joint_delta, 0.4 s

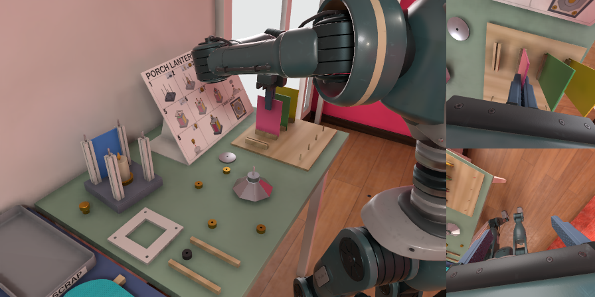R joints 92 52 -62 120 -73 115 -109, 357 -215 383, 0 0 -100, 0 -100 0, 110. L joints 68 38 -78 87 -107 87 96, 506 201 116, 0 0 -100, 75 -66 0, 2. Torso joints 455. Base. Camera -458 493 614, 82 -12 -55, -15 -99 0

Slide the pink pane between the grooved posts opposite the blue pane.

L513506508512510516503498 B500500500
